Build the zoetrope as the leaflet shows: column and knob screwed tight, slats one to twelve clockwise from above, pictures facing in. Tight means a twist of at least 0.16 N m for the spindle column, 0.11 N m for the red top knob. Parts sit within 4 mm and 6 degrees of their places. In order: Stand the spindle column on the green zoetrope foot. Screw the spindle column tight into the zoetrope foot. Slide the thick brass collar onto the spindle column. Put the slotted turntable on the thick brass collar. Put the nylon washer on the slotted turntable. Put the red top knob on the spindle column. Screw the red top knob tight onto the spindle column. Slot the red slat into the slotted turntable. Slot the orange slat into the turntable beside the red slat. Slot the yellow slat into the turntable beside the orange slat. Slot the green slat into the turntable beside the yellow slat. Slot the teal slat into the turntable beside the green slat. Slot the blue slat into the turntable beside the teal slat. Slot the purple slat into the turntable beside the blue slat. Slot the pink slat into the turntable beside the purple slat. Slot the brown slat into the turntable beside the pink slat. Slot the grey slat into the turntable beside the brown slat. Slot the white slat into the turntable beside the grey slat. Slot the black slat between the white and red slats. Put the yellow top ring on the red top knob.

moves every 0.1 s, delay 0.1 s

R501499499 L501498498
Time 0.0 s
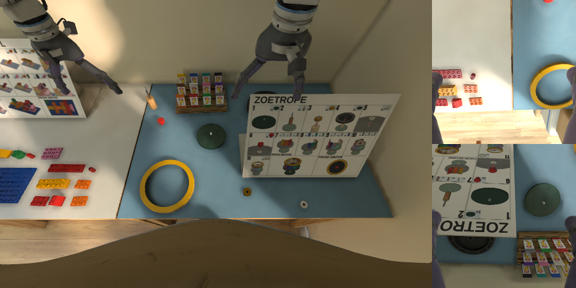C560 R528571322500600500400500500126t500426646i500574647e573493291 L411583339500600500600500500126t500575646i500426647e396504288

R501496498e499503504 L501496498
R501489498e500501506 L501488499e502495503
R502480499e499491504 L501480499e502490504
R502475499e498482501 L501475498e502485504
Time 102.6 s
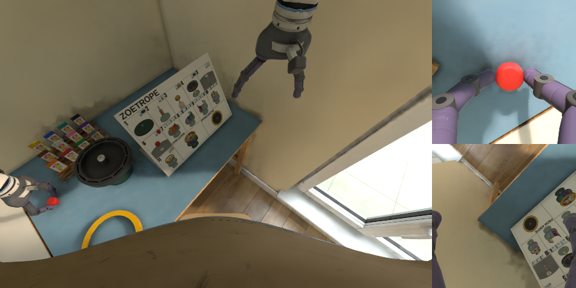C560 R529571323501600500400501500126t500426646i500574647e573496293 L350657281500600500517500401026t500527646i500485647e358544247

L501487499t500477491i500532482
L501473500500499500500t500466483i500544467
L509457505i500544467
L520448511500498500500t500466483i500545467
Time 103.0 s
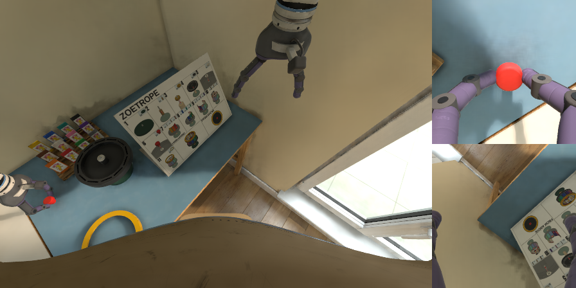C560 R529571323501600500400501500126t500426646i500574647e573496293 L350652281500600500517500401021t500525646i500487646e358542244

L533448519500497500500
L542456526500496500500
R501499499 L548461531499495500500
Re498500500 L549464532499495499500e507491538
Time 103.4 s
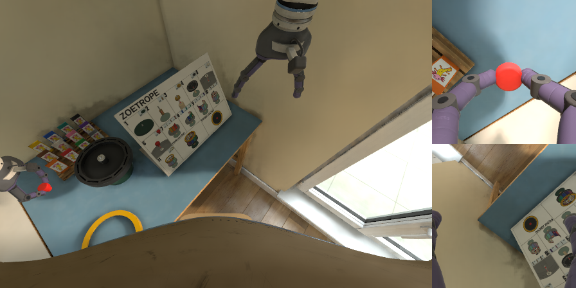C560 R529571323501600500400501500126t500426646i500574647e573497293 L362633289500600501521501402021t500524645i500487646e357538242

L550465532499495499500
L548466530499495500500
L547469529499495500500e519479545
L543475527500495500500e522472542
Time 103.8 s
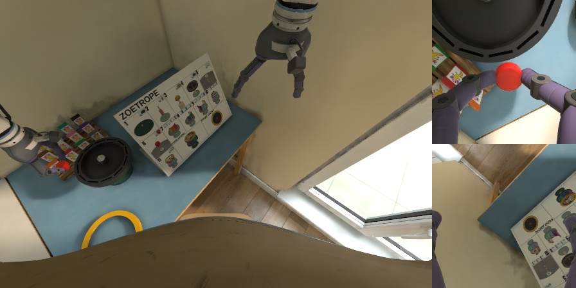C560 R529571323501600500400501500126t500426646i500574647e573496293 L382618302500600501528501404021t500524645i500487646e361533257

L534491521500496500500e520480534
L525510515e516497527
L515522508500499499500e512506519
L507525503
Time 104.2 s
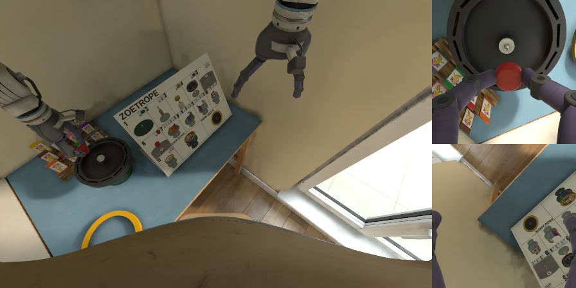C560 R528571323500600500400500500126t500426646i500574647e572496293 L396615312499600500533500406021t500524645i500487646e368526271

L502516500
hold
hold
hold
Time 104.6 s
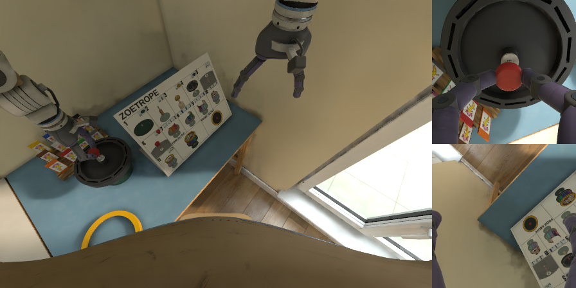C560 R528571323501600500400501500126t500426646i500574647e573496293 L398622313500600500534500406021t500524645i500487646e370529274

hold
L502499498
L502499497
L502500497
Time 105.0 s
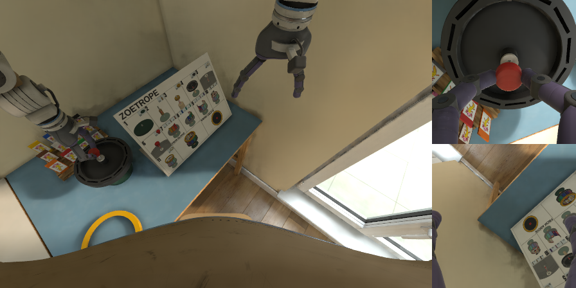C560 R528571323501600500400501500126t500426646i500574647e573496293 L398622312500600500534500406021t500524645i500487646e370529274

L502502498
L501504498
L501504499
L501503499
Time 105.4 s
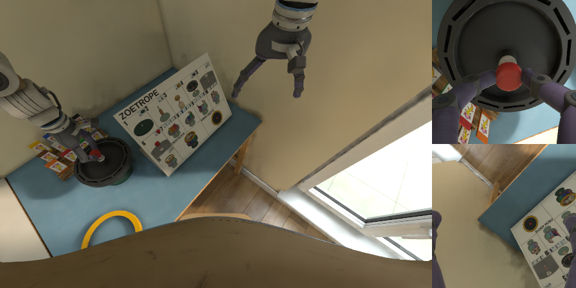C560 R528571323501600500400501500126t500426646i500574647e573496293 L398624312500600500534500406021t500524645i500487646e370529274

L501503498
L501502498
hold
L501498499
hold
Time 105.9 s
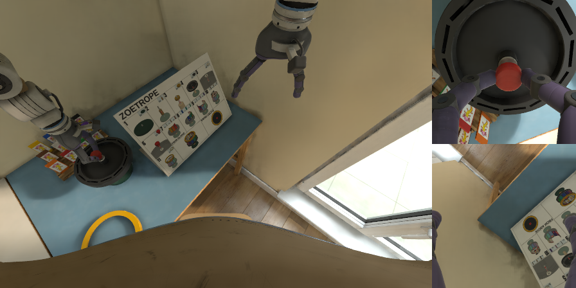C560 R528571323501600500400501500126t500426646i500574647e573496293 L398625312500600500534500406021t500524645i500486646e370530274

hold
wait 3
L503498498500522500500
L504498498500544500500
L504498498500555500500
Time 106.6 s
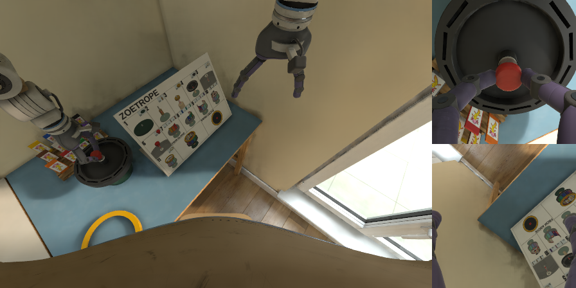C560 R528571323501600500400501500126t500426646i500574647e573496293 L398625312500600500513500401021t500524645i500486646e370530274

L504498498500555500500e505495505
L504499498500556500500e503494504
L503499497500555500500e504495504
L503499497500555500500e500501501
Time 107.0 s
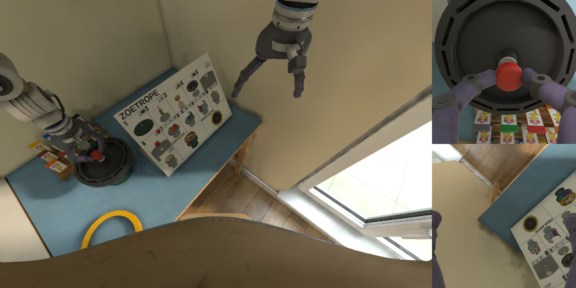C560 R528571323501600500400501500126t500426646i500574647e573496293 L399625312501600500437501422021t500524645i500487646e371528275

L503498497500555500500
L502498497500554500500
L502498497500555501500
L501498497500555501500e499502500
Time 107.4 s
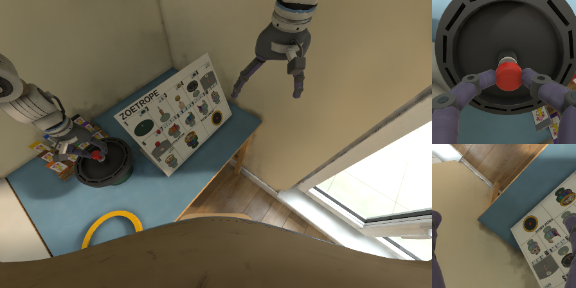C560 R528571323501600500400501500126t500426646i500574647e573496293 L400626311501600500400501491021t500524645i500487646e371529275

L501498497500555500500
L501498497500555500500
L500498498500555500500
L500498498500556500500
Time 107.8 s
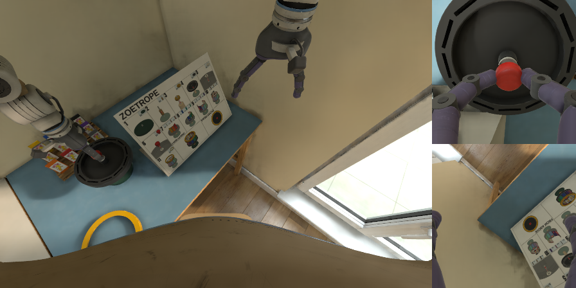C560 R528571323501600500400501500126t500426646i500574647e573496293 L400625310500600499424500565021t500524645i500487646e370529274

L500498498500555500500
L500498499501555500500
L499498499501556500500
L499498499500556500500e500506500
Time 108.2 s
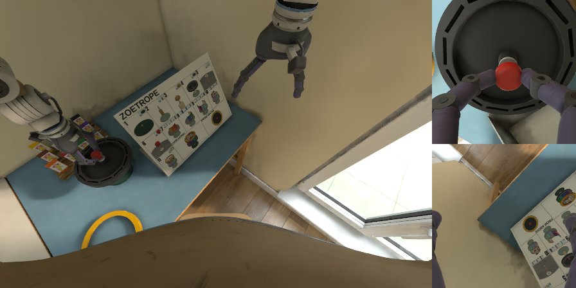C560 R529571323501600500400501500126t500426646i500574647e573496293 L399625309500600500495500600021t500524645i500486646e370528274

L500498500500555500500
L500498500501555500500
L501498500501555500500
L502498501500556500500
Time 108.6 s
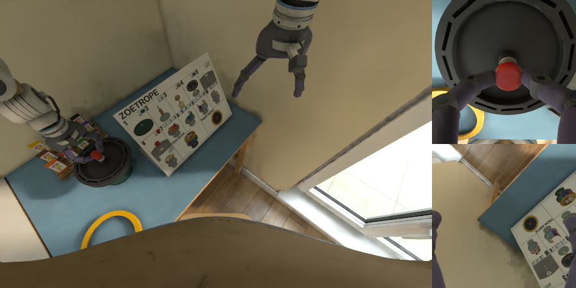C560 R529570323501600500400501500126t500426646i500574647e573496293 L398625310500600500569500573021t500524645i500486646e370528273

L503498501500555500500
L504499500500555500500
L504499500500556500500t500475490i500537478
L505499499500556499500t500491498i500514495
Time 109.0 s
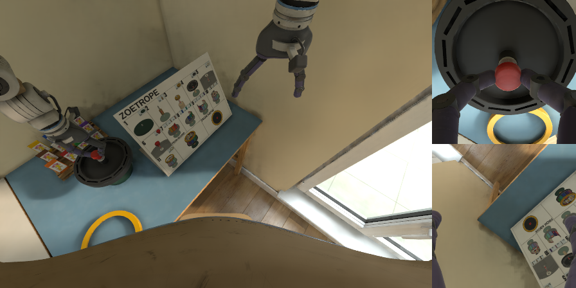C560 R529571323501600500400501500126t500426646i500574647e573496293 L398625311499600500600501501021t500523645i500486646e371528274

L505499498500551499500t500502500i500500501
L505499497500534499500t500504500i500499500
L503499497500513500500t500506500i500498499
Lt500508501i500490499
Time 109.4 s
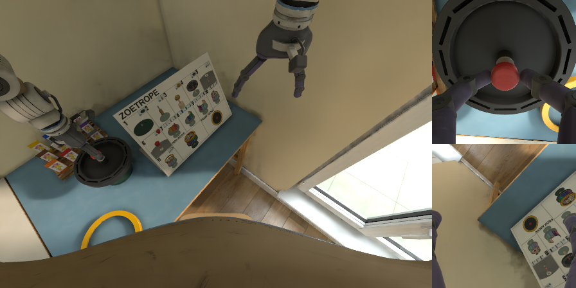C560 R529571323500600500400500500126t500426646i500574647e573496293 L398625311500600501583501445029t500526645i500480647e371527274

Lt500503501i500489499
Lt500500501i500490499
Lt500498500i500497500
L501499499500487500500i500501500
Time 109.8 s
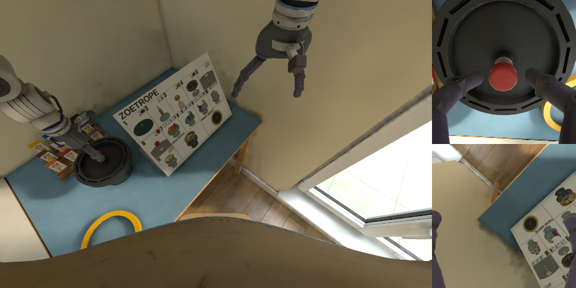C560 R528571323501600500400501500126t500426646i500574647e573496293 L398625311500600501583501444044t500530646i500469646e371527274

L501499499500465500500
L501498499500449500500
L501498499500444500500
L501498499500443500500
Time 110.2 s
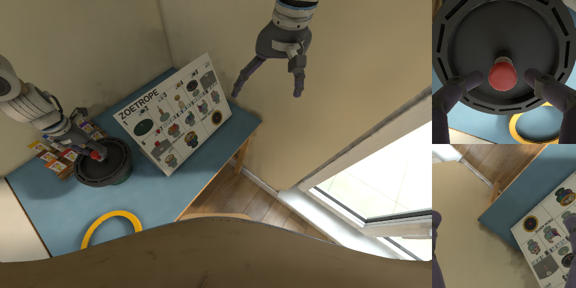C560 R528571323501600500400501500126t500426646i500574647e573496293 L398625311500600500600500494041t500529646i500471646e370528274

L501498499500443500500
L500498499500443500500e499502500
L501499499500443500500
L501499499500442500500
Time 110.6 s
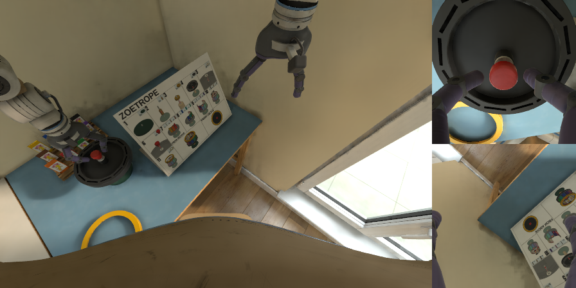C560 R528571323501600500400501500126t500426646i500574647e573496293 L398625311500600500572500569041t500529646i500471646e370531273

L501499498500443501500
L501498498500443501500
L501498499500444500500e500502501
L501498499500442500500
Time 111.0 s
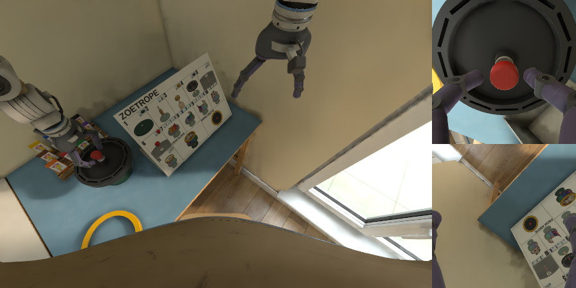C560 R528571323501600500400501500126t500426646i500574647e573496293 L399626310500600500497500600041t500529646i500471646e369533273

L501498499500442500500
L501498499500443500500
L501498499500443500500e500502502
L501499499500444500500
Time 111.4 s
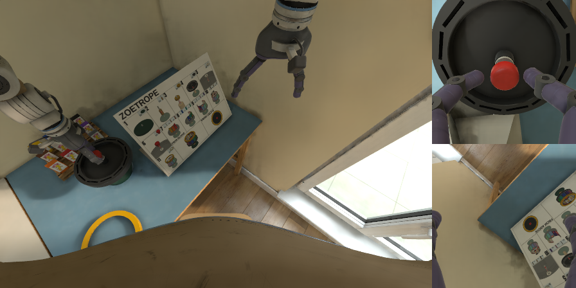C560 R528571323501600500400501500126t500426646i500574647e573496293 L399625311500600500424500565041t500529646i500471646e369534272

L501498499500443500500
L500498499500442500500
L501498499500443500500
L501499499500444500500e501501501
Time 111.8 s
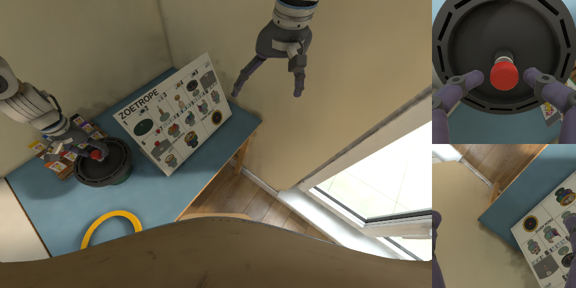C560 R528570323501600500400501500126t500426646i500574647e573496293 L398625311500600500401500487041t500529646i500471646e368535272

L502498499500444500500e502496503
L502498499500443500500
L501498499500442500500e501499501
L500499498500443500500
